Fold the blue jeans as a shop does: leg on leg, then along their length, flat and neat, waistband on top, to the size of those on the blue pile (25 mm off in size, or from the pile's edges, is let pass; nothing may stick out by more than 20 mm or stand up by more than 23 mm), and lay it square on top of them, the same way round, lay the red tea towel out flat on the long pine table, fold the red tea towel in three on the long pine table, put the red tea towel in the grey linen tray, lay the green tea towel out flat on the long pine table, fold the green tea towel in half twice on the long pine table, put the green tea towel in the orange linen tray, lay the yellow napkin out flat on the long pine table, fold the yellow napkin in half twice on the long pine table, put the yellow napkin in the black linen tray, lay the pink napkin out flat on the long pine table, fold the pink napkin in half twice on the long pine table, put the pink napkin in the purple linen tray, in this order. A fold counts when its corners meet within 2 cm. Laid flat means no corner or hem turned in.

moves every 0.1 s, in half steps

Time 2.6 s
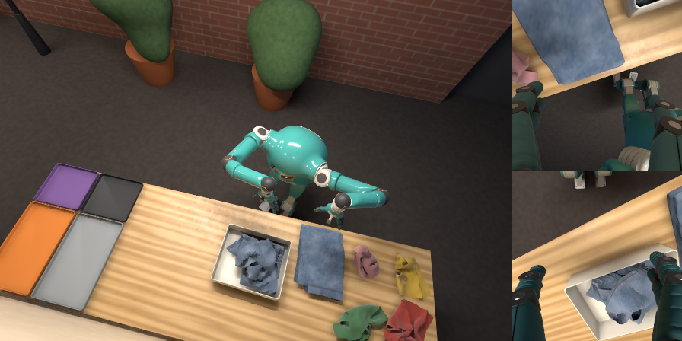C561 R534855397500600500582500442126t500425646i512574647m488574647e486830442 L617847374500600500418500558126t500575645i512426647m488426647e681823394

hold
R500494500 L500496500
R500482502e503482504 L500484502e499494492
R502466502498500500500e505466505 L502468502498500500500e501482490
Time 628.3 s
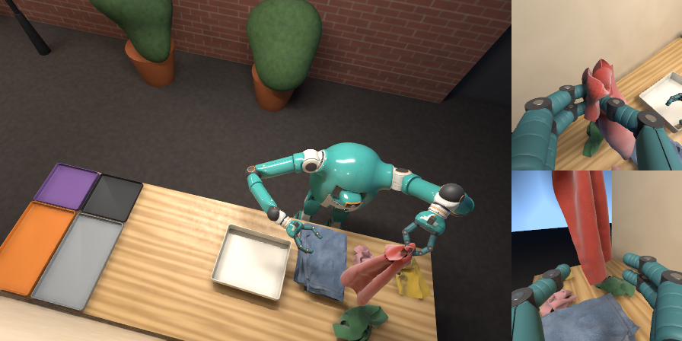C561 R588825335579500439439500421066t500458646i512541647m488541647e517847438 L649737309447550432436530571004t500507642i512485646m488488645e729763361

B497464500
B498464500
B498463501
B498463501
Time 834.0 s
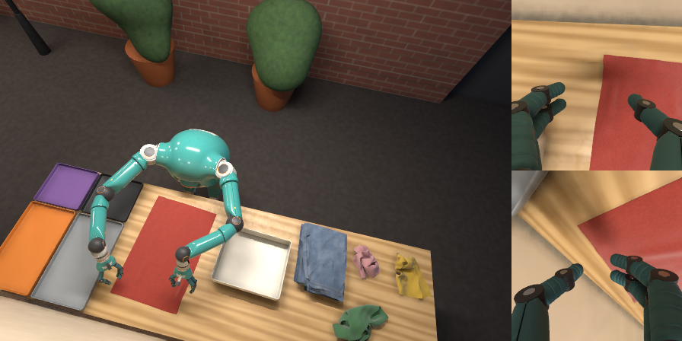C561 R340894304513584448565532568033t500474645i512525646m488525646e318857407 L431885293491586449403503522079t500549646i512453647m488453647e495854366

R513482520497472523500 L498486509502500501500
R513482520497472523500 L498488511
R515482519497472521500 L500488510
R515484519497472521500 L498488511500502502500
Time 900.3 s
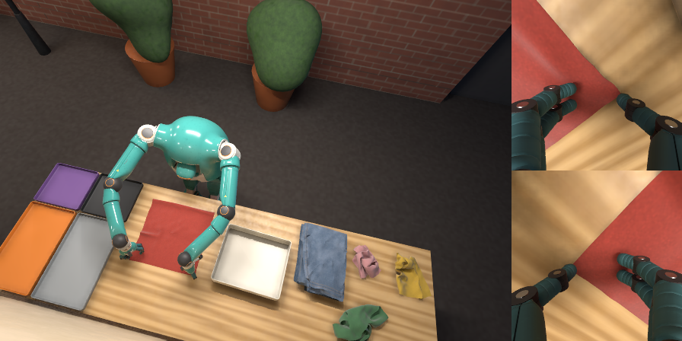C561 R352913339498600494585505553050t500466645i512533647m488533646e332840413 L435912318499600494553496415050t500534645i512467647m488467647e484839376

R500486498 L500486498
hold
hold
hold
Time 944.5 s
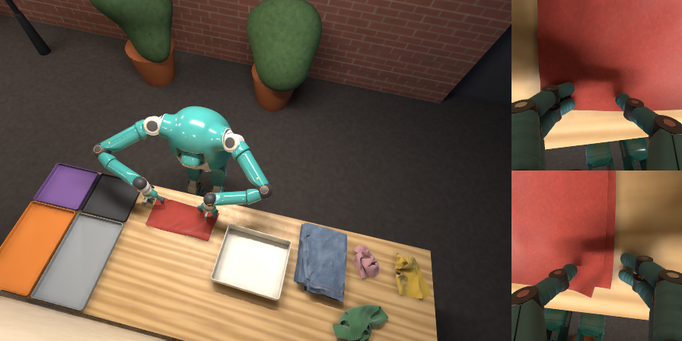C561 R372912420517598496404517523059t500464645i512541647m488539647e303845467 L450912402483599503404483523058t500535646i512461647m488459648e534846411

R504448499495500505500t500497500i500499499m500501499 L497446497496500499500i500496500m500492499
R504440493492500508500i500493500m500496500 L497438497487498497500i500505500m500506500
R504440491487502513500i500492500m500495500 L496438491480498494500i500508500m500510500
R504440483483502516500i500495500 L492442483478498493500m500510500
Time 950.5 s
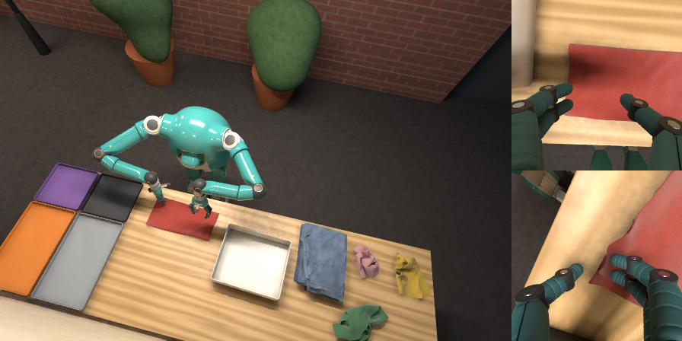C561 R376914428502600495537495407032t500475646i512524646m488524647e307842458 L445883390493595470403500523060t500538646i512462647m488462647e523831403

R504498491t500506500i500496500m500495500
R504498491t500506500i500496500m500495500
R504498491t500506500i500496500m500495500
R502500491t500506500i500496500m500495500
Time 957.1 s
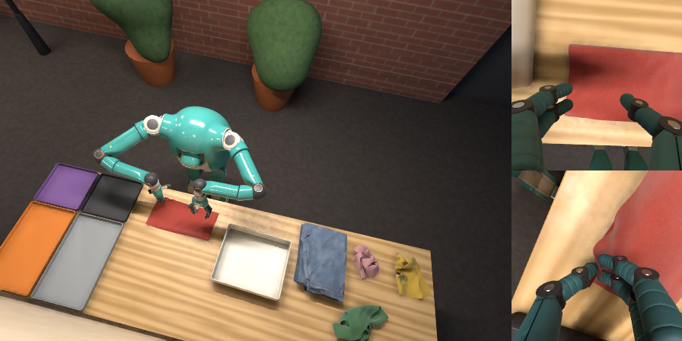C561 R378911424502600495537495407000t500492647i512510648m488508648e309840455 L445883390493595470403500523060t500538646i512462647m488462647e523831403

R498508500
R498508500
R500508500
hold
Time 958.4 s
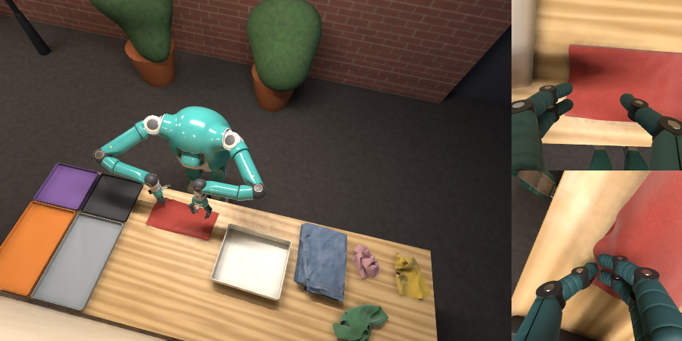C561 R378912425502600495537495407000t500492647i512510648m488508648e309841456 L445883390493595470403500523060t500538646i512462647m488462647e523831403

R496500511t500487499i500510499m500512499
R496500509t500486499i500512499m500513499
R496500507t500488500i500509500m500511500
Rt500495500m500505500
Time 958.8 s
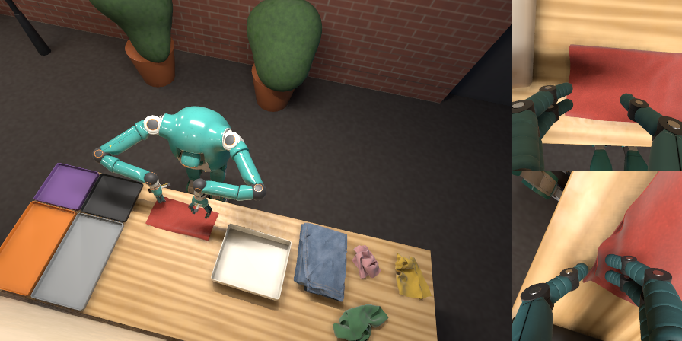C561 R377912427502600495537495407023t500479645i512520646m488519646e308841458 L445883390493595470403500523060t500538646i512462647m488462647e523831403

hold
hold
R501496498t500504500i500496500m500496500
R501494498t500505500m500495500
R501496498t500505500i500495500
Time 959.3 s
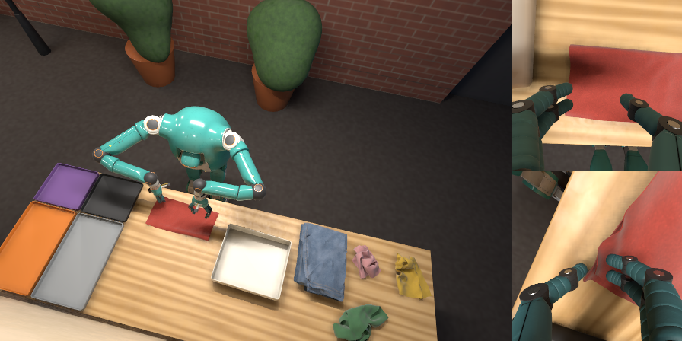C561 R377912427502600495537495407021t500480646i512519646m488518647e308840457 L445883390493595470403500523060t500538646i512462647m488462647e523831403

Rt500505500i500495500m500495500
Rt500505500i500495500m500495500
Rt500505500i500495500m500495500
Rt500505500i500495500m500495500
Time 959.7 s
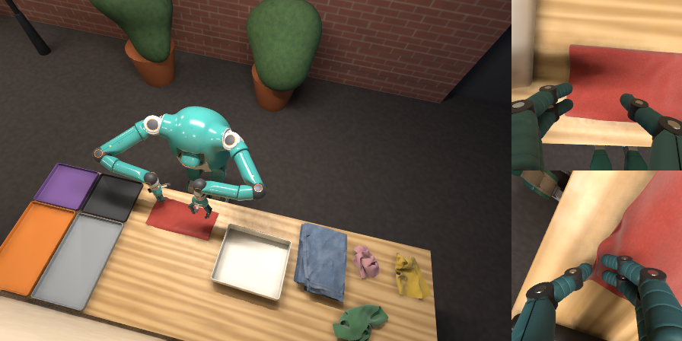C561 R377912427502600495537495407010t500486646i512513647m488513647e308840457 L445883390493595470403500523060t500538646i512462647m488462647e523831403

Rt500505500i500495500m500495500
Rt500505500i500495500m500495500
Rt500505500i500495500m500495500
Rt500505500i500495500m500495500
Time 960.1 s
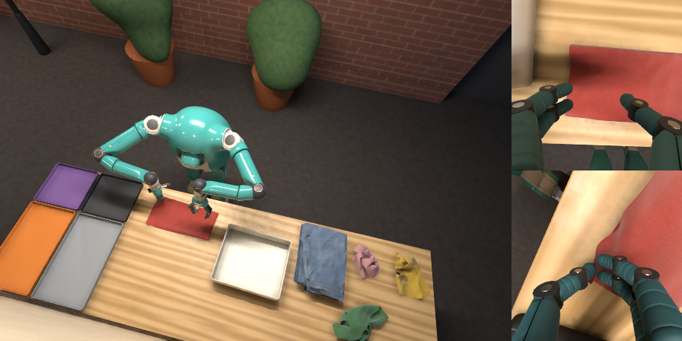C561 R377912427502600495537495407000t500491646i512508647m488508648e308840457 L445883390493595470403500523060t500538646i512462647m488462647e523831403

Rt500506500i500494500m500494500
Rt500502499i500493499m500493499
Rt500504498i500494498m500494498
Rt500509496i500493497m500493497
Rt500513495i500492496m500491496
Rt500515494i500490496m500489495
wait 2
R496498499
R492496500
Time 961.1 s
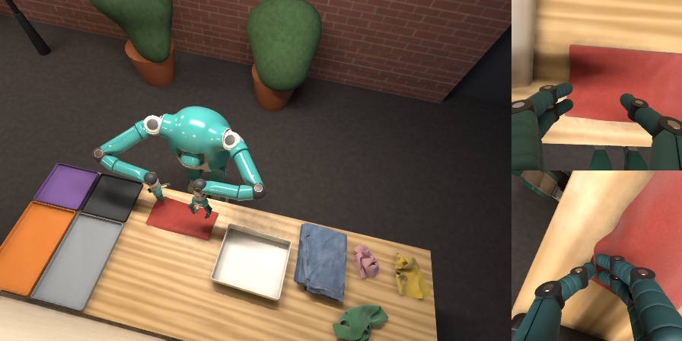C561 R377911427502600495537495407000t500491647i512507648m488507648e308840457 L445883390493595470403500523060t500538646i512462647m488462647e523831403

R492496500
R492498502
R492498502
R492498500
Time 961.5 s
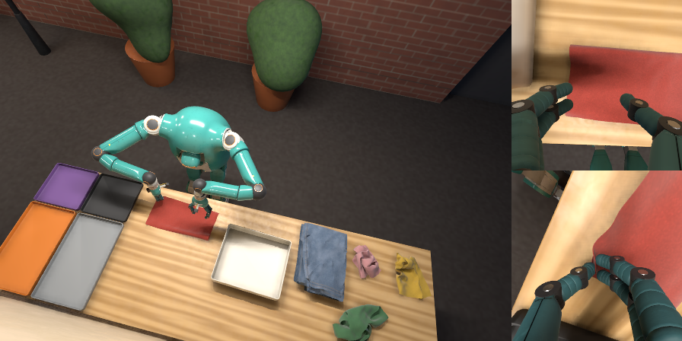C561 R375911427502600495537495407000t500491647i512507648m488507648e306839459 L445883390493595470403500523060t500538646i512462647m488462647e523831403

R494498499
hold
hold
hold
R498502499
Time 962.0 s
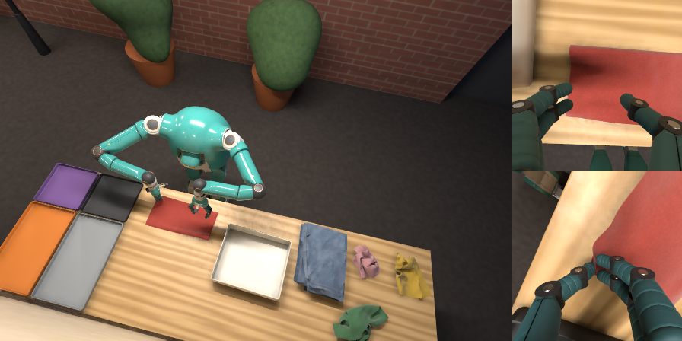C561 R374911427502600495537495407000t500491647i512507648m488507648e306839460 L445883390493595470403500523060t500538646i512462647m488462647e523831403

R497504495
R496504493
R496504493
hold
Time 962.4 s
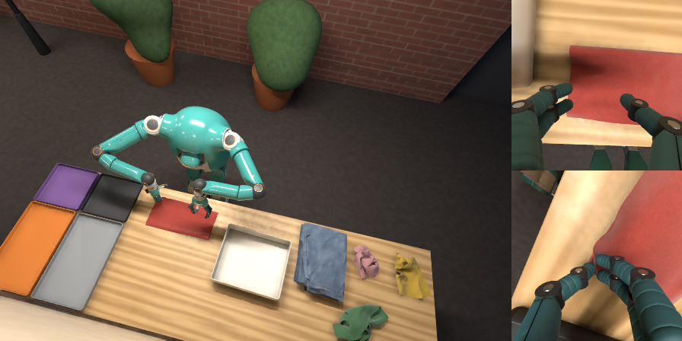C561 R373911425502600495537495407000t500491647i512507648m488507648e306839460 L445883390493595470403500523060t500538646i512462647m488462647e523831403

hold
hold
R497502505t500512495i500492496m500491496
R494502512t500502497i500501498m500500498
R495500514t500491498i500511498m500510498
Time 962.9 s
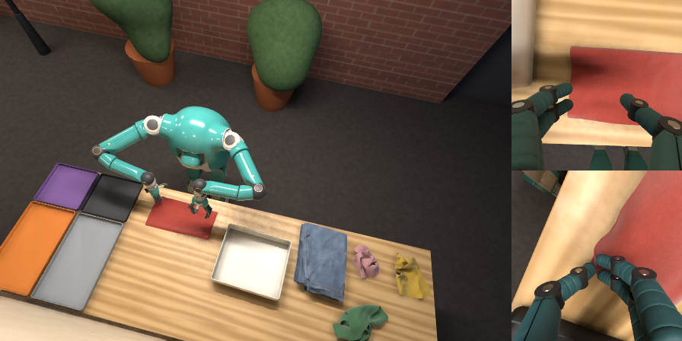C561 R373911427502600495537495407000t500491646i512508647m488508648e305839461 L445883390493595470403500523060t500538646i512462647m488462647e523831403

R496500509t500487498i500514499m500514498e496490507
R497500505t500486500i500513500e497490503
Rt500493500
Ri500503500
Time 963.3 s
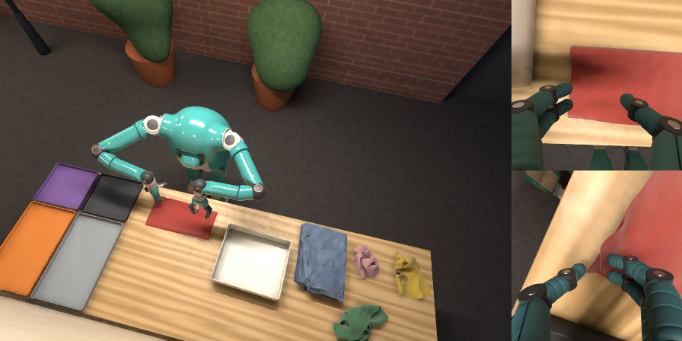C561 R372912428502600495537495407026t500478645i512521647m488521646e305838461 L445883390493595471403500523060t500538646i512462647m488462647e523831403

Rm500501500
hold
hold
R499502502
R496504507
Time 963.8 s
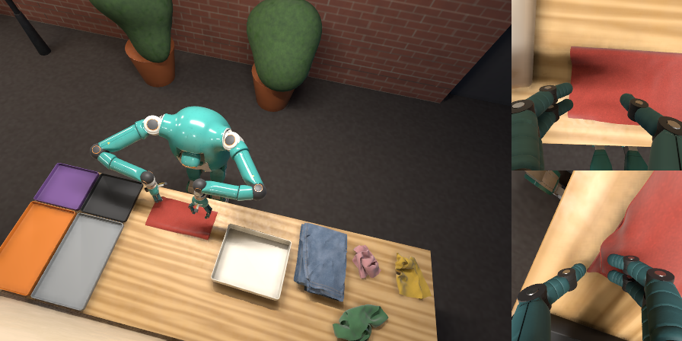C561 R372912428502600495537495407026t500478645i512521647m488521646e305837462 L445883390493595470403500523060t500538646i512462647m488462647e523831403

R493508512
R489508515
R487506515
R488504517
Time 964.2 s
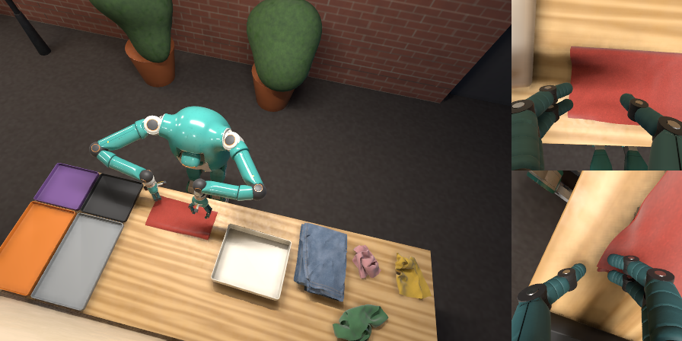C561 R369913431502600495537495407026t500478645i512521647m488521646e303837465 L445883390493595470403500523060t500538646i512462647m488462647e523831403

R488504517
R487504515
R491502512
R494502510
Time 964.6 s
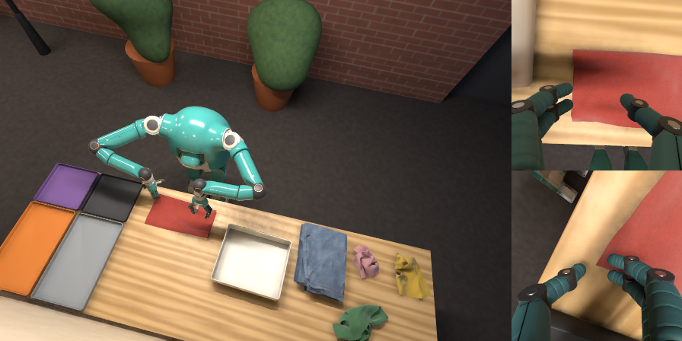C561 R367914434502600495537495407027t500478645i512522647m488521646e301837468 L445883390493595470403500523060t500538646i512462647m488462647e523831403

hold
R499500502
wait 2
R500488500t500495500i500504500m500505500
R500474502t500487500i500513500m500513500
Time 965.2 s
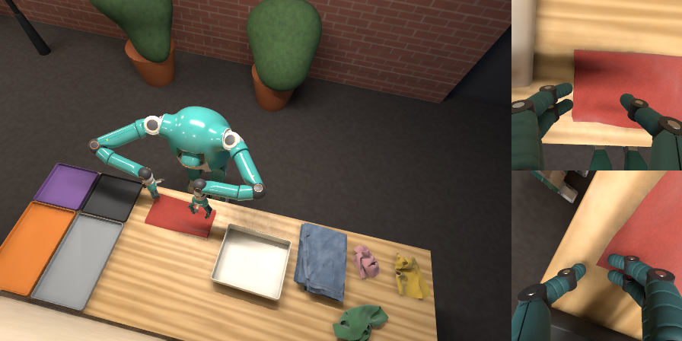C561 R367913435502600495537495407028t500477645i512522647m488522646e301836469 L445883390493595470403500523060t500538646i512462647m488462647e523831403

R499460502500504498500t500484500i500516500m500516500
R498452500500508498500i500512500m500512500
R498448499497518497500t500494500
R501450496494528493500
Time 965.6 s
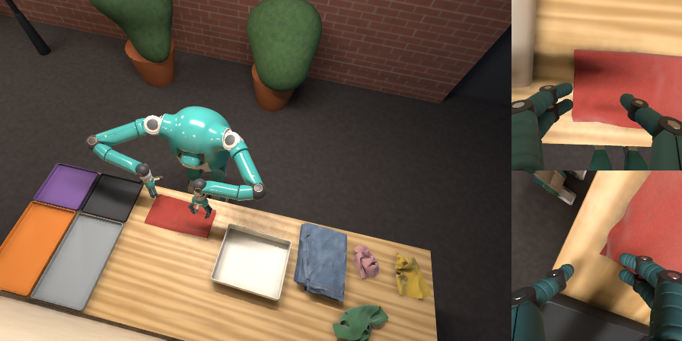C561 R367903435503600494531493405058t500462645i512537647m488537646e299830471 L445883390493595470403500523060t500538646i512462647m488462647e523831403

R500452492494532493500
R501454485494532493500
R501458479494534493500
R502462473494534493500
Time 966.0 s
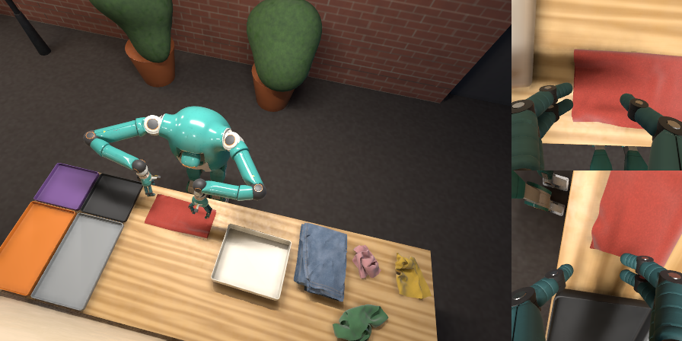C561 R367893432506599488506488401059t500461645i512537647m488537646e298825474 L445883390493595470403500523060t500538646i512462647m488462647e523831403

R501468469492532494500
R502472467492532492500
R504478462494532491500
R503484460494532493500e507494486
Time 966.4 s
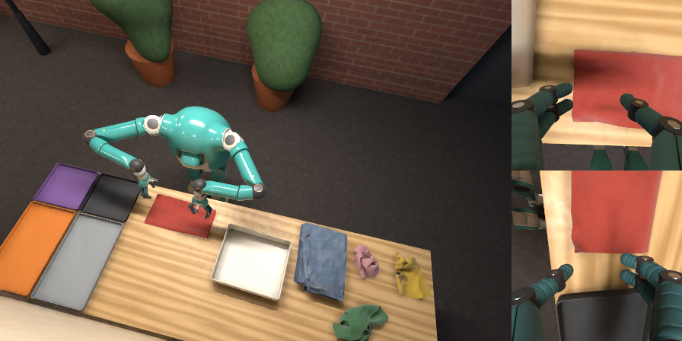C561 R367887425508598481481483403059t500461645i512537647m488537646e299823473 L445883390493595470403500523060t500538646i512462647m488462647e523831403

R501488461495530495500
R500492465495524495500
R502498475495516495500
R502498483495512497500
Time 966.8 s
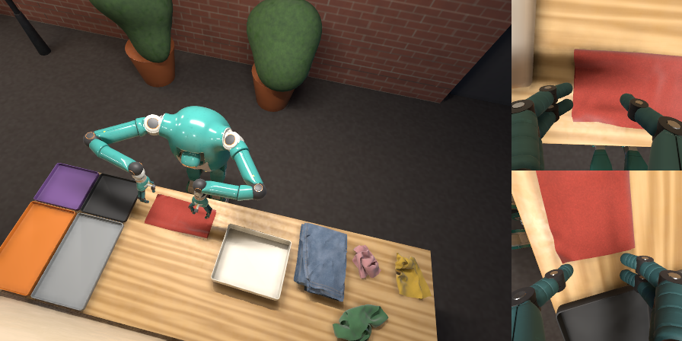C561 R368885417508597476463481409059t500461645i512537647m488537646e300823470 L445883390493595470403500523060t500538646i512462647m488462647e523831403

hold
hold
R500500500
hold
E498499
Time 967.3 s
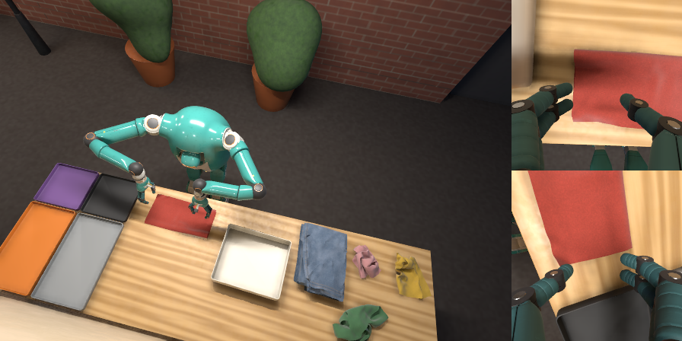C561 R368885416508597475460480410059t500461645i512537647m488537646e300823470 L445883390493595470403500523060t500538646i512462647m488462647e523831403

E482493
E452482
E418469
E390459
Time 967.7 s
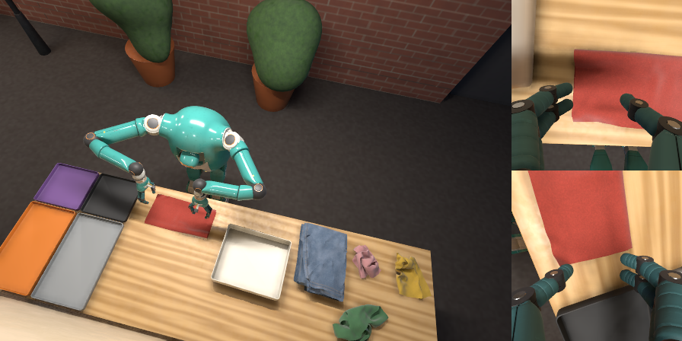C561 R368885416508597475460480410059t500461645i512537647m488537646e300823470 L445883390493595470403500523060t500538646i512462647m488462647e523831403

E376453
E378454
E398462
E432475
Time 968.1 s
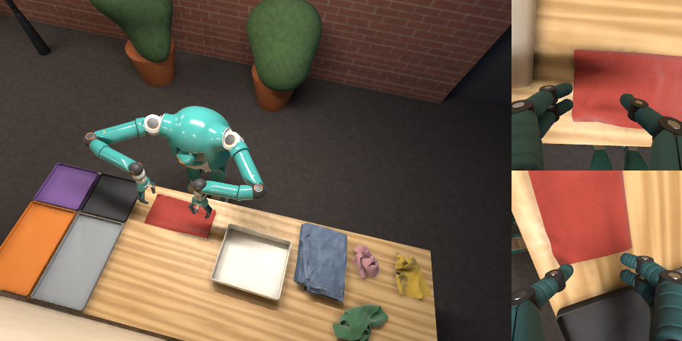C561 R368885416508597475460480410059t500461645i512537647m488537646e300823470 L445883390493595470403500523060t500538646i512462647m488462647e523831403

hold
hold
hold
hold
hold
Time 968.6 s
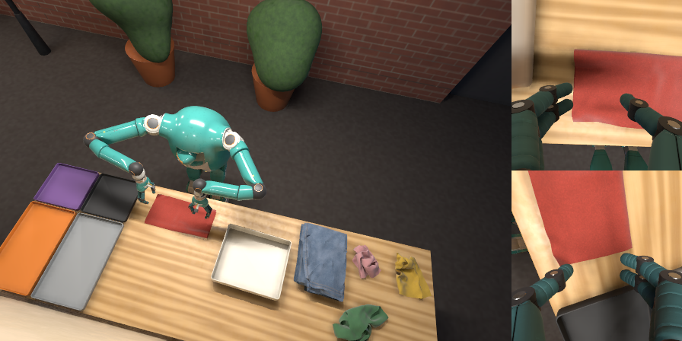C561 R368885416508597475460480410059t500461645i512537647m488537646e300823470 L445883390493595470403500523060t500538646i512462647m488462647e523831403

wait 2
E511505
E537518
E572536
E603552
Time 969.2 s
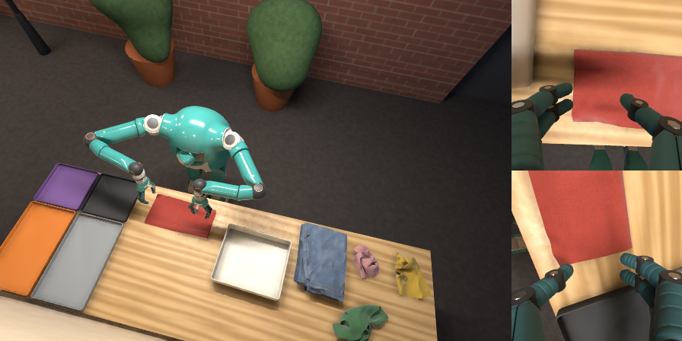C561 R368885416508597475460480410059t500461645i512537647m488537646e300823470 L445883390493595470403500523060t500538646i512462647m488462647e523831403

E622561
E624562
E610554
E579540
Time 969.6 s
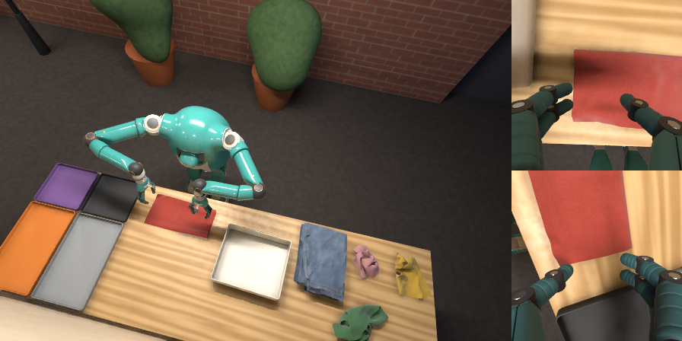C561 R368885416508597475460480410059t500461645i512537647m488537646e300823470 L445883390493595470403500523060t500538646i512462647m488462647e523831403

hold
hold
hold
hold
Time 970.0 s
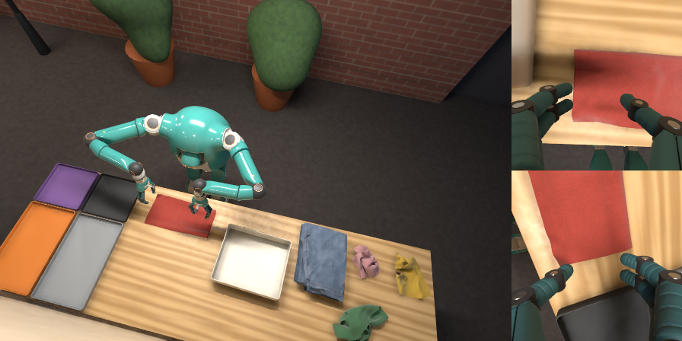C561 R368885416508597475460480410059t500461645i512537647m488537646e300823470 L445883390493595470403500523060t500538646i512462647m488462647e523831403

hold
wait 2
R500500502502504500500t500505500i500495500m500495500
R503500503504508501500
R505502505506512501500t500505500i500495500m500495500
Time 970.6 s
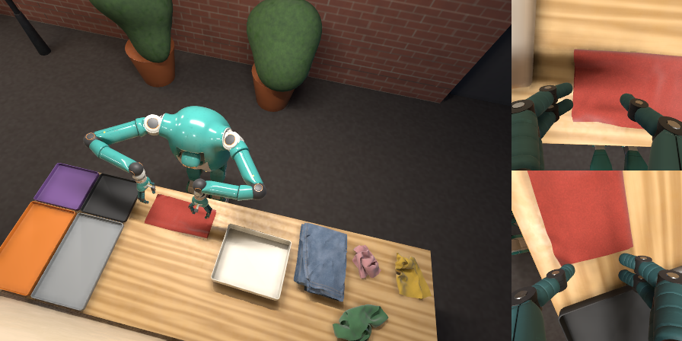C561 R368885416507597476458481411053t500465646i512534647m488534647e301824469 L445883390493595470403500523060t500538646i512462647m488462647e523831403

R506506509506514501500t500505500i500495500m500495500
R507510513508520500500t500505500i500495500m500495500
R508512515510522500500t500505500i500495500m500495500
R507518513510524500500t500505500i500495500m500495500
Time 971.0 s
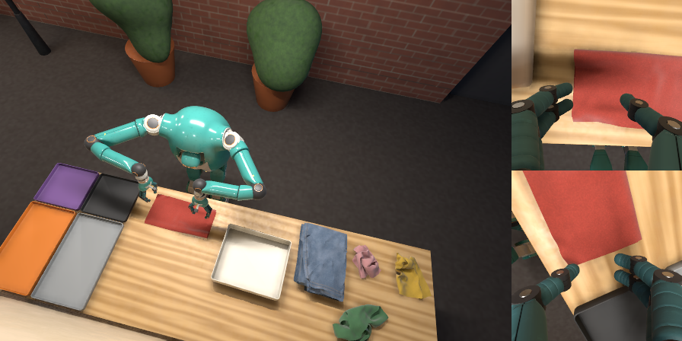C561 R370887419504598482446487417042t500470646i512529647m488529647e302825466 L445883390493595470403500523060t500538646i512462647m488462647e523831403

R507524511510524500500t500505500i500495500m500495500
R507528513510524500500t500505500i500495500m500495500
R506530515510524500500t500505500i500495500m500495500
R506534517511524502500t500505500i500495500m500495500
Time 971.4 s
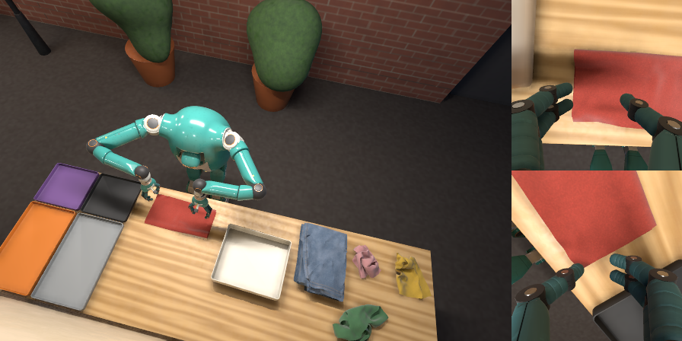C561 R371893422502599489431493428030t500476646i512523647m488523647e304829463 L445883390493595470403500523060t500538646i512462647m488462647e523831403

R506536517511524502500t500505500i500495500m500495500
R506538515510524500500t500505500i500495500m500495500
R501542514510524500500t500505500i500495500m500495500
R501546512510520500500t500505500i500495500m500495500e503520493
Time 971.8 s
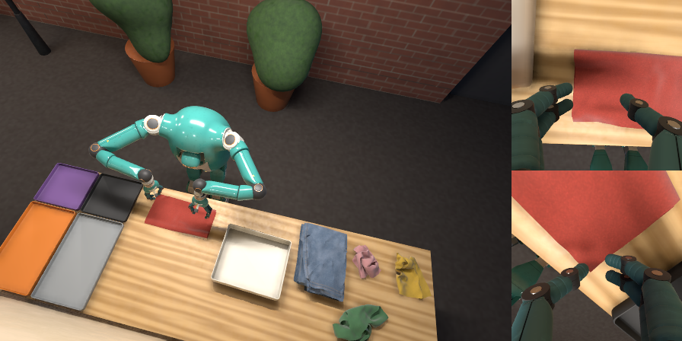C561 R372901426500600497419498441019t500482646i512518647m488518647e305834460 L445883390493595470403500523060t500538646i512462647m488462647e523831403

R501546512508516498500t500505500i500495500m500495500
R499546513t500505500i500495500m500495500
R495546512500502500500t500505500i500495500m500495500
R494538510t500503499i500498499m500498499
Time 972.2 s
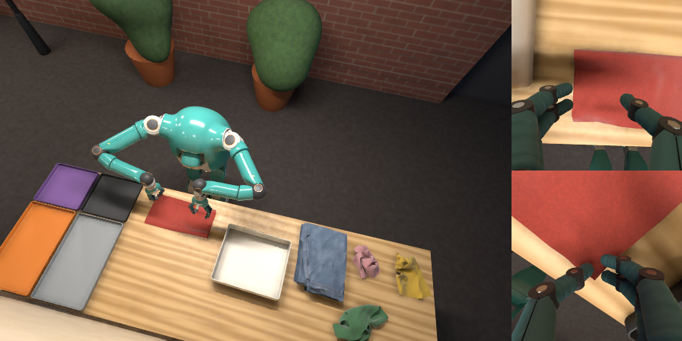C561 R371911428500600500415500447007t500488646i512512647m488512647e305839461 L445882390493595470403500523060t500538646i512462647m488462647e523831403

R495526505t500509496i500493497m500493497
R497512503t500502499i500498499m500499499
Rt500504499i500496499m500497499
Rt500505498i500495499m500495499
